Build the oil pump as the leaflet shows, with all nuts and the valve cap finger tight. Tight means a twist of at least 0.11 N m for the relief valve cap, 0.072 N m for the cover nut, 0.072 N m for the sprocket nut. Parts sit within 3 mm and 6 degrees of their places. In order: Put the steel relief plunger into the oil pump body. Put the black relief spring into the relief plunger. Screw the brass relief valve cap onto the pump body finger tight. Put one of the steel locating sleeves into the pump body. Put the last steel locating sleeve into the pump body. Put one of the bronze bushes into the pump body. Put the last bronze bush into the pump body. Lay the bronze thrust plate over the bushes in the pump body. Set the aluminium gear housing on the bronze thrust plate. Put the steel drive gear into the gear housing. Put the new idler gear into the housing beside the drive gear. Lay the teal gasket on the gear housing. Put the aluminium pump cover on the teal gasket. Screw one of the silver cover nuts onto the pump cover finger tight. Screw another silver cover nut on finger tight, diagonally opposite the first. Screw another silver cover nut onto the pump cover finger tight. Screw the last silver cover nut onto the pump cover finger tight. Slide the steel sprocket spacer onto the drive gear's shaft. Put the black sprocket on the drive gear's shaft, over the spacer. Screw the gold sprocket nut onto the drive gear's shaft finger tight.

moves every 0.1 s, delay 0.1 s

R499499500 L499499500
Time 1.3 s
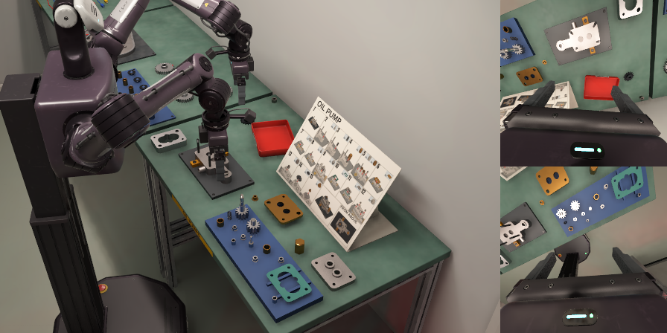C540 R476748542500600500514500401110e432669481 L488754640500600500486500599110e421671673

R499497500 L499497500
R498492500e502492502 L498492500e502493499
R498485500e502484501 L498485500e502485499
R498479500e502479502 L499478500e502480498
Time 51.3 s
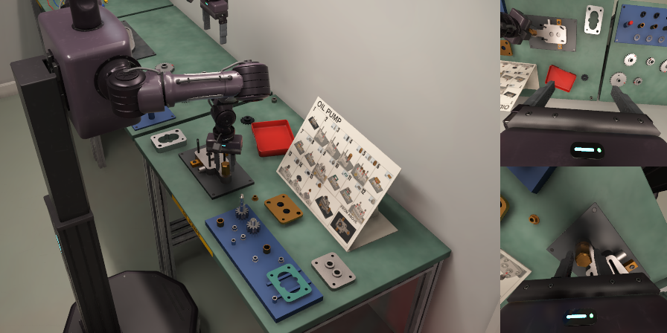C540 R477810612500600500401500490039e497694558 L468724684500600500451500587110e393642691

R499500499500442500500e500500500
R499500499500443500500e500502500 Le504502499
R499499499500449500500e500503499
R499499499500460500461e500503499
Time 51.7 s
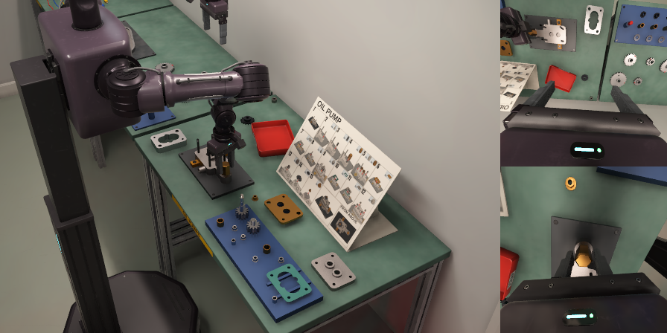C540 R477810612500600500442500419039e497694558 L468725684500600500451500587110e393643691

R500500499500477500500
hold
hold
hold
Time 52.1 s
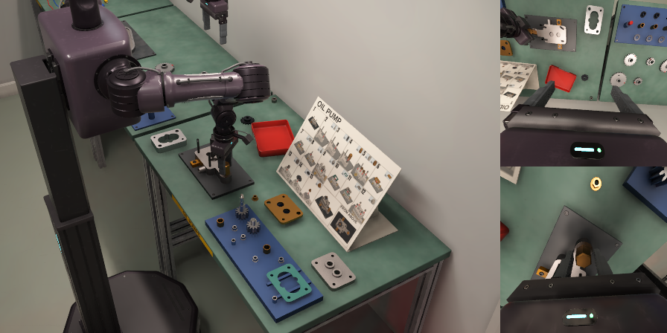C540 R477810612500600500459500409032e497694557 L468725684500600500451500587110e393642691

hold
hold
hold
R499499499500525500500
R499499500500550500500
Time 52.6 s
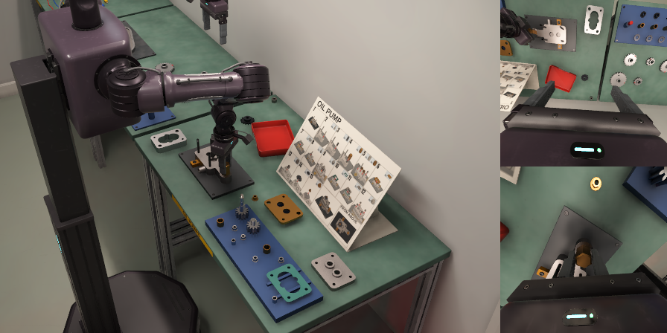C540 R477810612500600500454500411030e497694557 L468725684500600500451500587110e393642691

R499499500500557500500
R499499500500558500500
R499499500501558500500
R499499500501558500500
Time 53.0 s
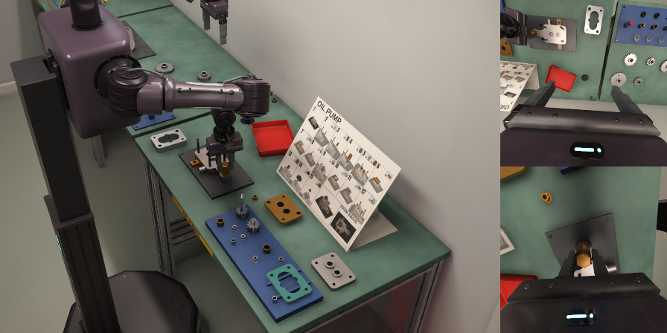C540 R477810612500600500402500479030e497702553 L468725683500600500451500587110e393642691

R499499500500558500500
R499499500500558500500
R500499500501559500500
R500499500501559500500e498510495
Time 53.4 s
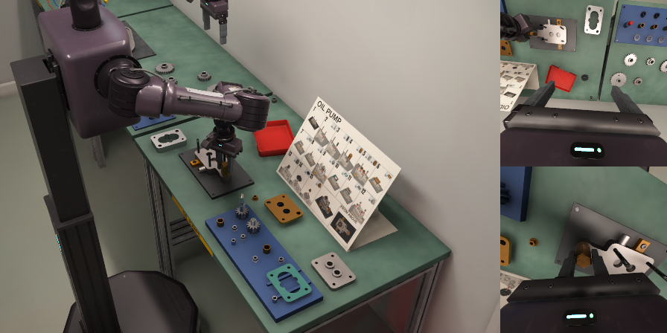C540 R476810612500600500430500571030e496711548 L468725684500600500451500587110e393642691

R500499500500558500500
R500499500500558500500
R500499500501558500500
R500499500500558500500e499503499
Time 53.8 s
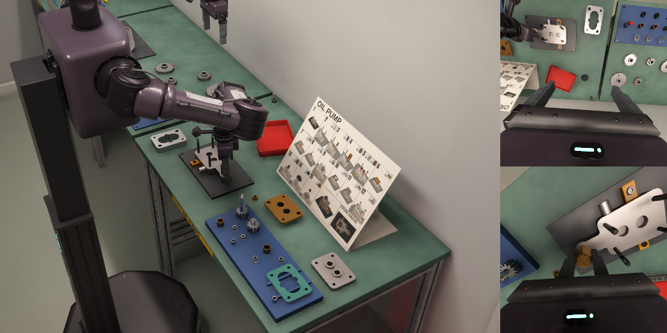C540 R476810612500600500511500599030e494716546 L468725684500600500451500587110e393643691

R500499499500558500500e500499501
R500499499500558500500e501497501
R500499499500559500500
R500499499500558500500e500500501
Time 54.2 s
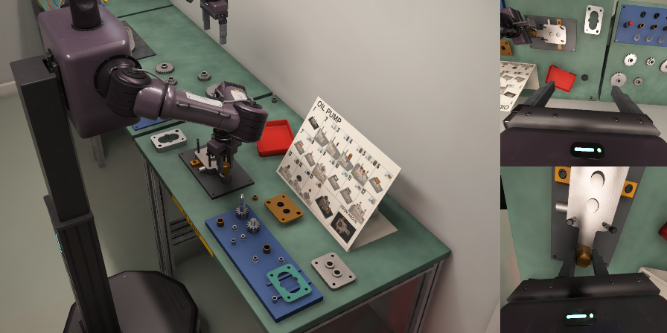C540 R476810612500600500585500553030e494716545 L468725684500600500451500587110e393643691

R500499499500558500500e500500501
R500499499500558500500e501497502
R500499499500559500500
R499499499500557500500e500499502
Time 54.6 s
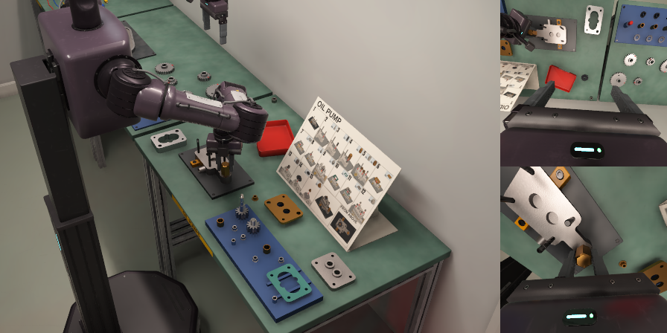C540 R477810612500600500597500478030e494716546 L468725684500600500451500587110e393643691

R499499499500550500500e501496502
R499499499500541500510
R499499499500523500509
R499499499500507500500
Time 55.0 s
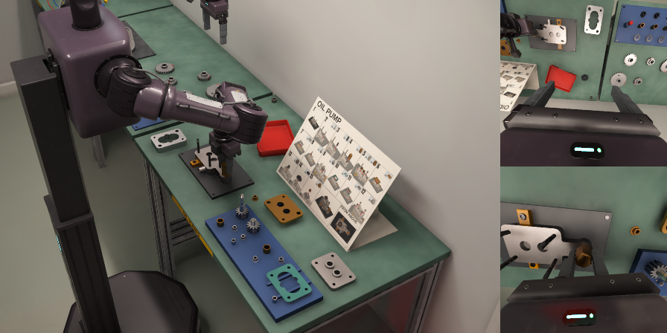C540 R477810612500600500560500420030e494717545 L468725684500600500451500587110e393642691

hold
hold
hold
hold
hold
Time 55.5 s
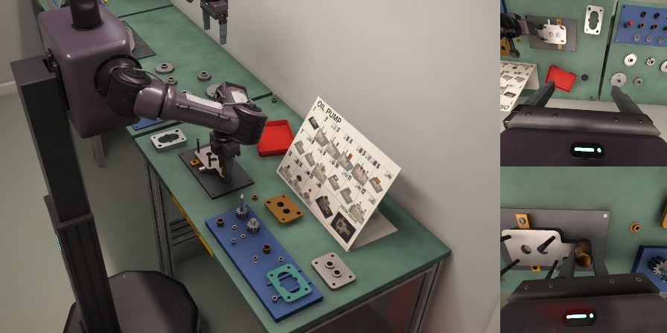C540 R477810612500600500559500419037e494717545 L468725684500600500451500587110e393642691

R499499499500496500500
R499499499500475500500
R499499499500453500500e504488506
R499499499500444499500
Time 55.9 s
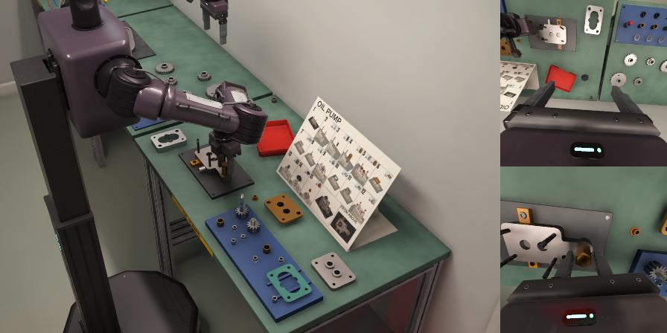C540 R477810612500600500572500430039e494716545 L468725684500600500451500587110e393642691

R499499500500442499500
R499499499500442500500
R499499499500442500500e503485508
R499499499500441500500
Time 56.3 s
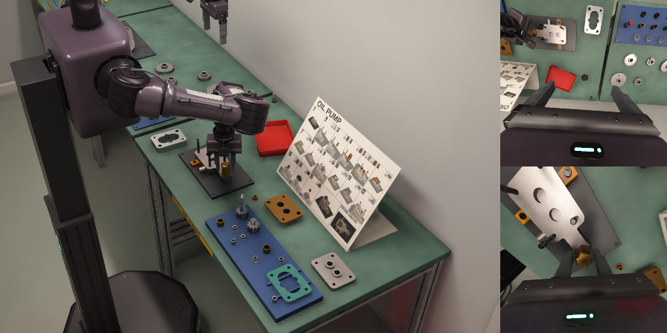C540 R477810612500600500598500521039e496708549 L468725684500600500451500587110e393643691

R499499499500441500500
R500499499500442500500e501484512
R499500499500442500500
R499499499500442500500
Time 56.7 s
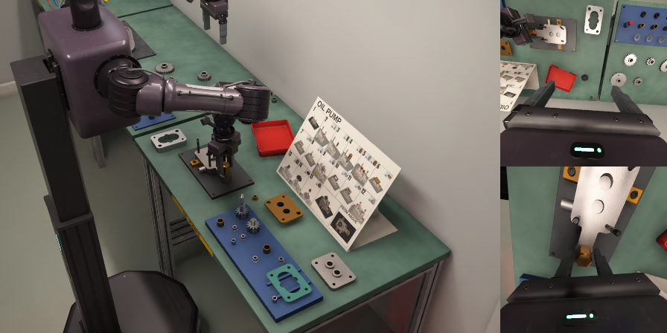C540 R477810612500600500544500590039e497701553 L468725684500600500451500587110e393642691

R499499499500442500500
R499499500500442500500e499483513
R499499499500442500500
R500499499500442499500e499491507
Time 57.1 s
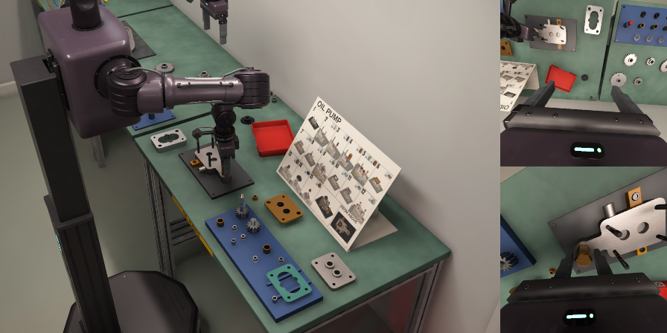C540 R477810612500600500457500590039e497694558 L468724684500600500451500587110e393642691

R499500499500442500500e500500501 Le503503499
R499500499500442500500e500501500 Le503498497
R500499499500442500500e500499500
R499499498500441500500e500502499 Le504501499
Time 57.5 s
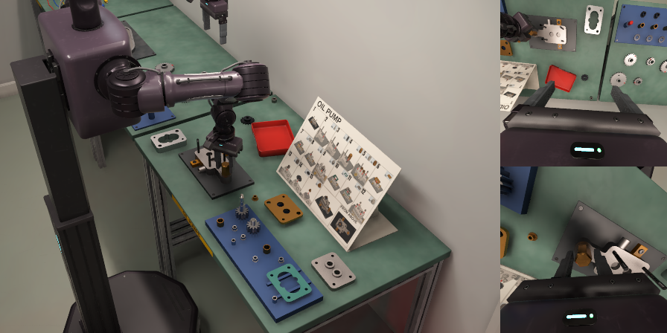C540 R477810613500600500406501534039e497694558 L468725684500600500451500587110e393642691

R499499499500441500500e499499502
R499500499500442500500e500500501 Le504501500
R499500500500444500500e500503499
R500499499500450500500e500502499
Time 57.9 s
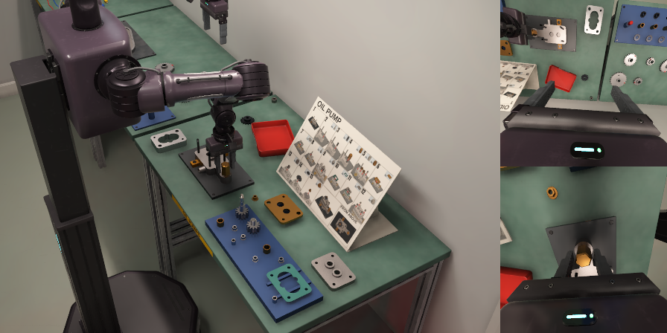C540 R476810612501600500415500447039e497694558 L468725684500600500451500587110e393642691

R500499499500460500461
R499500499500477500500
hold
R500499499500499500500
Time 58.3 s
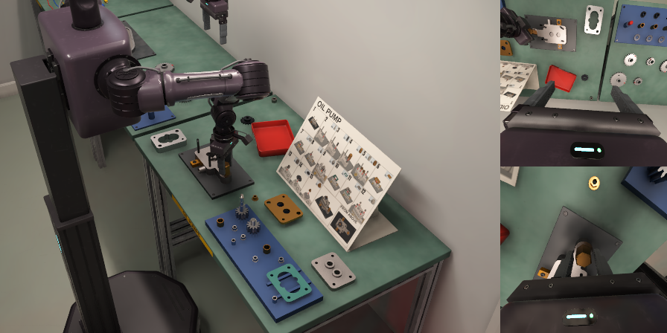C540 R476810612500600500459500409039e496693559 L468725684500600500451500587110e393642691

hold
hold
hold
hold
R500499499500525500500
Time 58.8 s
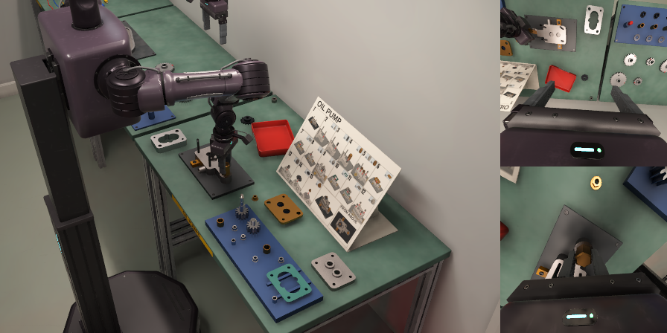C540 R476810612500600500460500409030e496693559 L468725684500600500451500587110e393642691

R500499499500550500500
R500499499500558500500
R500499499500558500500
R500499499500558500500
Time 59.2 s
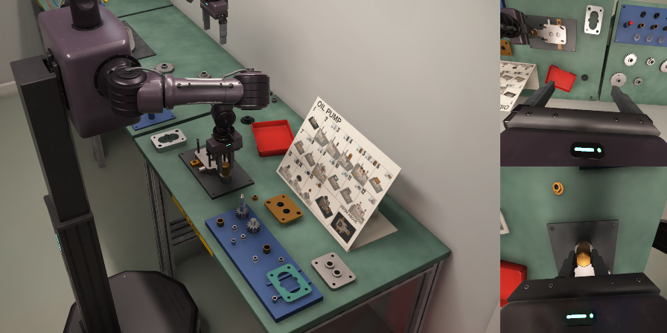C540 R477810612500600500405500467030e497700554 L468725684500600500451500587110e393642691

R499499499501558500500
R499499499501559500500e499513493
R499499499500559500500
R499499499500558500500
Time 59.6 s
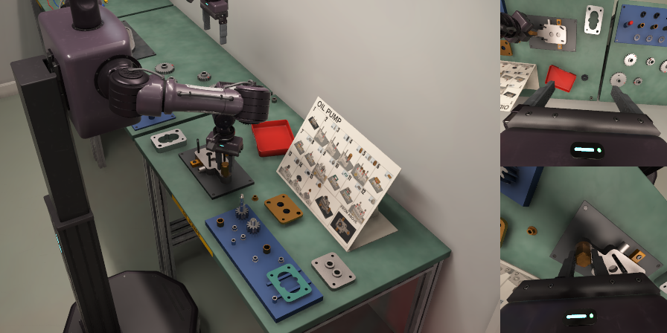C540 R477810612500600500410500544030e497705551 L468725684500600500451500587110e393642691

R499499499500558500500
R499499499500558500500
R499499499501558500500
R499499499501558500500e497510495
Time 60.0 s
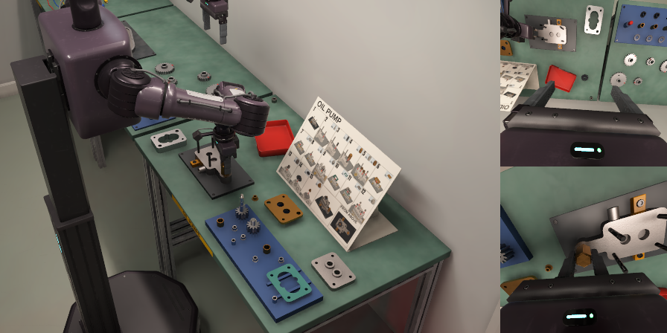C540 R477810612500600500478500598030e495712547 L468725684500600500451500587110e393642691

R499499499500558500500
R499499500501558500500e499503500
R499499500501559500500
R499499500500559500500e500500501
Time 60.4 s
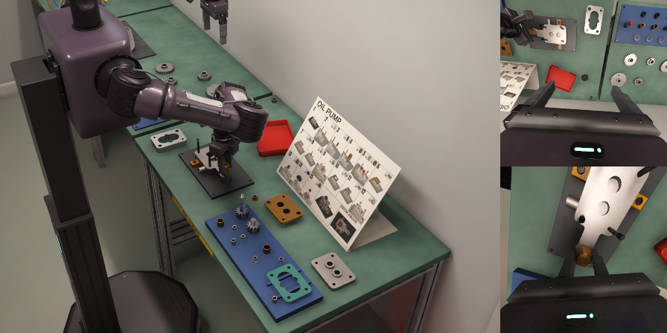C540 R477810612500600500571500570030e494716546 L468725684500600500451500587110e393642691

R499499500500558500500e500499501
R499499500501558500500e500499501
R499499500500558500500e500501500
R499499500500558500500e500500502
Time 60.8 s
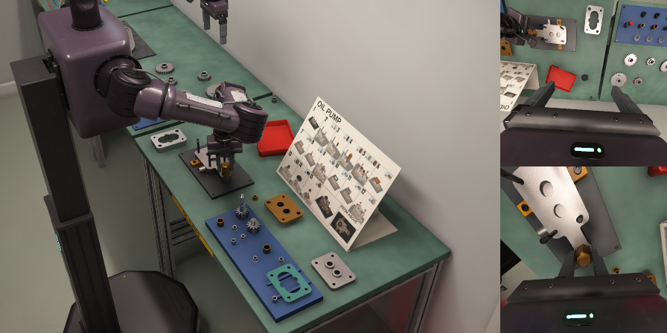C540 R477810612500600500600500500030e494716546 L468725683500600500451500587110e393642691

R500499500500557500500e500500501
R500499500500550500500
R500499500500541499510
R500499500500524499509
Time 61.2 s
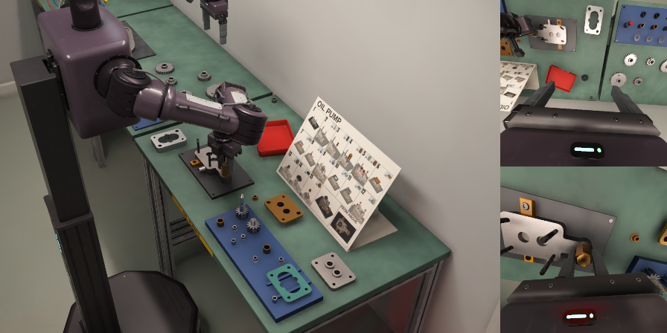C540 R476810612500600500569500428030e494717545 L468725684500600500451500587110e393642691

hold
hold
hold
hold
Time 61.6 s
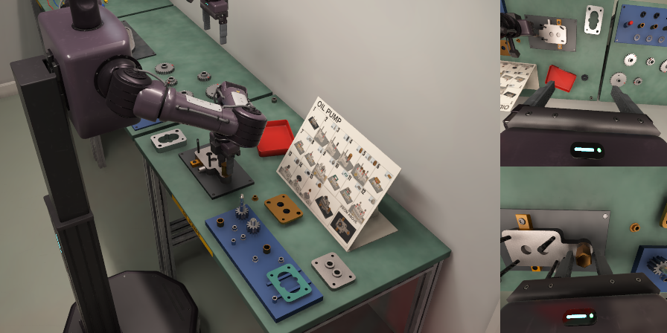C540 R477810613501600500559500419039e493718545 L468725684500600500451500587110e393642691

R499499498500496500500
R499499498500475500500e503492502
R499500499500453500500
R499500500500444500500
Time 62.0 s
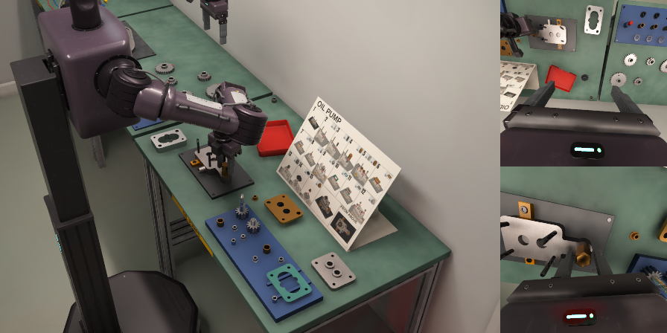C540 R477810612501600500584500446039e494716546 L468725684500600500451500587110e393642691

R499499499500442500500e504486507
R499499499500441500500
R499499499500442500500
R499499499500442500500
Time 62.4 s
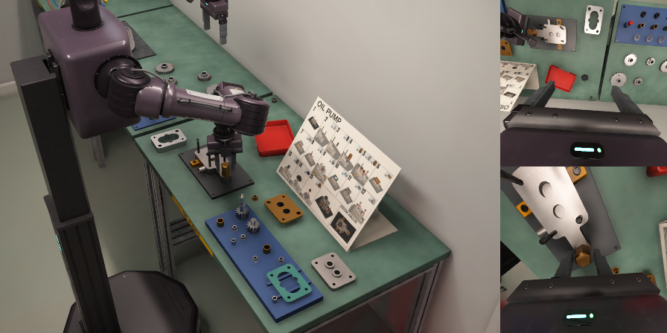C540 R477810612500600500595500532039e496710548 L468725684500600500451500587110e393642691

R499499500500441500500e502485511
R499500499500441500500
R500499499500442499500
R499499499500442499500e501484511
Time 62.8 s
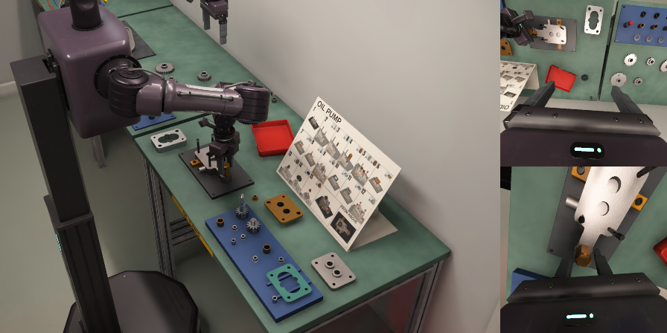C540 R477810612500600500544500590039e497705551 L468725684500600500451500587110e393642691

R499499499500442500500
R499499499500442500500
R499499499500442500500e499484512
R500499499500442500500
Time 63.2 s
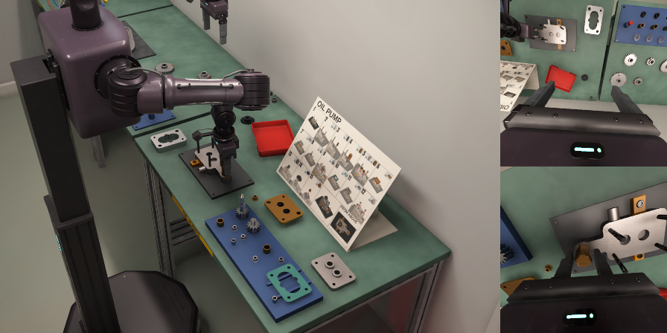C540 R477810612500600500448500585039e497696556 L468725684500600500451500587110e393642691

R499499499500442500500e499492507 Le504501499
R499500499500442500500e499499503
R499500499500442500500e499501502
R500499499500442500500e500502500 Le505501499
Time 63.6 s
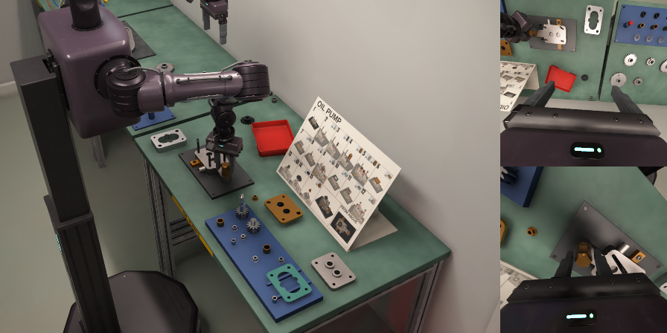C540 R477810612500600500403500523039e497694558 L468725684500600500451500587110e393642691

R499499499500442500500e500502499
R499500499500441500500e499499503
R499500500500443500500e500500501
R500499500500450500500e501506497 Le503500497
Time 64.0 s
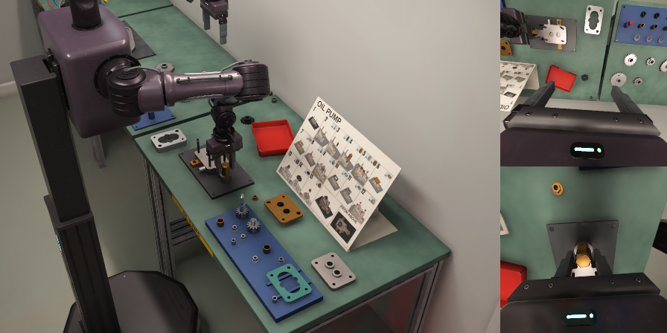C540 R477810612500600500421500438039e496694558 L468725684500600500451500587110e393642691

R500499499500460500461
R500499498500477500500e500500500
hold
R499500499500499500500
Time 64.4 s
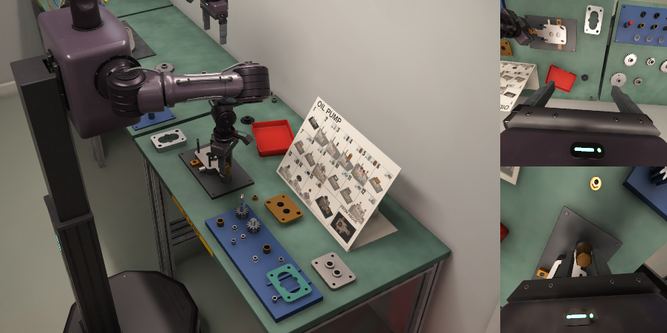C540 R477810612500600500459500409030e497695557 L468725684500600500451500587110e393642691

hold
hold
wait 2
R499500499500525500500
R499500499500549500500
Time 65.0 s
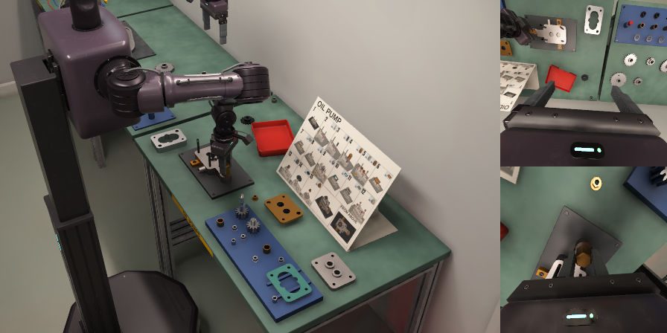C540 R477810612500600500455500411030e497696557 L468725684500600500451500587110e393642691

R499500500500556500500
R499500500500556500500
R499500500500556500500
R499500500501557500500
